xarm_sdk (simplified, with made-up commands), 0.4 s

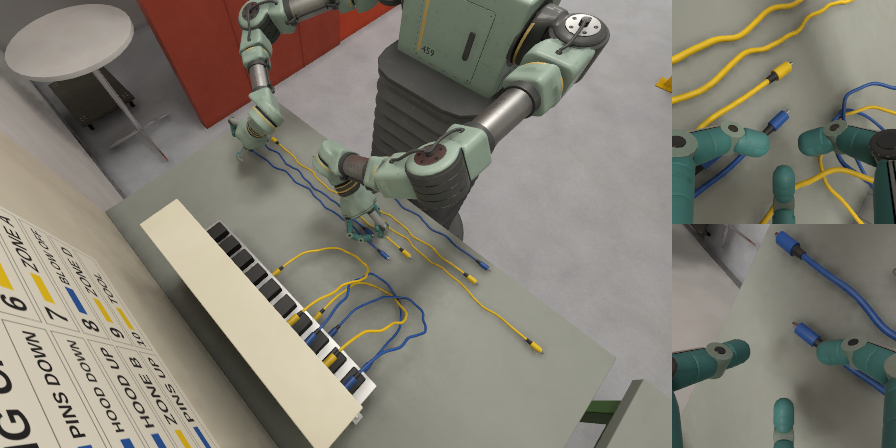R 486 -409 53, 14 -60 -78, -3 79 -61, 58, tips 0 -38 141, 32 18 140, -32 18 140. L 435 117 65, 0 67 -74, 0 74 67, 25, tips 0 21 132, 18 -11 132, -18 -11 132. Base. Camera 762 331 839, -31 -36 -88, -71 70 -3
right.set_servo_cartesian([486.1, -409.0, 53.4, -141.9, 5.3, -173.4])
right.set_gripper_position(348)
right.move_thumb(0.0, -38.0, 140.5)
right.move_index(31.8, 18.3, 139.6)
right.move_middle(-31.7, 18.1, 139.5)
left.set_servo_cartesian([435.0, 117.1, 64.6, 137.9, 0.1, 179.9])
left.set_gripper_position(152)
left.move_thumb(0.0, 20.7, 132.4)
left.move_index(17.5, -10.7, 132.1)
left.move_middle(-17.9, -10.5, 132.2)
base.move(0.0, 0.0, 0.0)

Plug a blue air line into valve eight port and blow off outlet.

right.set_servo_cartesian([460.7, -393.0, 59.8, -138.4, 0.0, -171.7])
right.set_gripper_position(193)
right.move_thumb(0.0, -28.0, 132.5)
right.move_index(18.4, 10.3, 133.0)
right.move_middle(-20.0, 11.6, 132.3)
left.set_servo_cartesian([433.9, 118.6, 62.4, 137.9, 0.1, 179.9])
left.set_gripper_position(151)
left.move_thumb(0.0, 20.7, 132.3)
left.move_index(17.7, -10.7, 132.0)
left.move_middle(-18.0, -10.6, 132.2)
base.move(0.1, -0.1, 0.0)
